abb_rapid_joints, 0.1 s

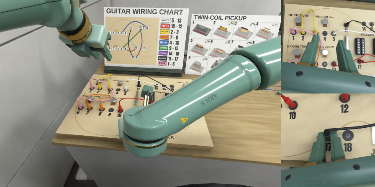R joints 117 10 -110 124 -153 97 -94, 454 4 45, 61 6 -79, 11 -99 1, 10. L joints 119 38 -88 105 104 -91 81, 594 122 217, 59 -17 -79, -27 -96 0, 32. Torso joints 250. Base. Head 0 41. Camera 188 0 412, 75 0 -66, 0 -100 0
T_ROB_R: MoveAbsJ [116.8,9.6,-110.3,124.1,-153.4,97.3,-94.2], vmax, fine, tool0;
T_ROB_R: g_MoveTo 10.2;
T_ROB_L: MoveAbsJ [119.2,37.9,-87.6,105.1,103.6,-90.7,81.3], vmax, fine, tool0;
T_ROB_L: g_MoveTo 32.4;
Set_torso [249.5];
Set_base [0.0,0.0,0.0];
Set_head [0.1,41.1];

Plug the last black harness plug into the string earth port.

T_ROB_R: MoveAbsJ [117.9,9.1,-111.6,123.8,-151.9,95.2,-92.7], vmax, fine, tool0;
T_ROB_R: g_MoveTo 0.1;
T_ROB_L: MoveAbsJ [119.7,37.8,-87.4,104.9,104.1,-91.1,81.3], vmax, fine, tool0;
Set_torso [246.4];
Set_head [0.0,41.0];
